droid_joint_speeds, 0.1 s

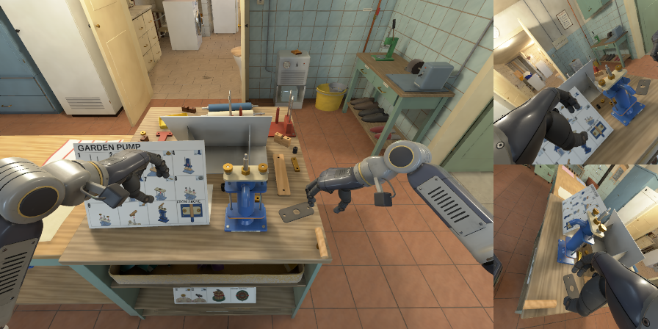R joints 60 65 -76 88 90 -74 -43, 501 -215 205, 0 1 -100, 43 90 1, 50, tips 15 15 124, 24 80 126, 7 79 125, -10 40 66, -22 39 59. L joints 66 51 -55 126 56 -83 18, 459 205 333, 25 -18 -95, -92 26 -29, 46, tips 15 -16 124, 24 -77 126, 6 -77 125, -10 -40 66, -21 -39 59. Torso joints 671. Base. Head 0 43. Camera 116 0 717, 73 0 -68, 0 -100 0

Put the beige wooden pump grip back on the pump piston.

[-0.16, -0.05, 0.02, -0.41, 0.26, -0.29, -0.90, 0.48, 0.000, 0.000, 0.000, 0.000, 0.000, 0.000, 0.000, 0.000, 0.000, 0.000, 0.000, 0.000, 0.000, 0.000, 0.000, 0.00, 0.00, 0.00, 0.00, 0.00, 0.00, 0.00, 0.52, 0.000, 0.000, 0.000, 0.000, 0.000, 0.000, 0.000, 0.000, 0.000, 0.000, 0.000, 0.000, 0.000, 0.000, 0.000, 0.000, 0.000, 0.000, 0.00, 0.00, 0.00]
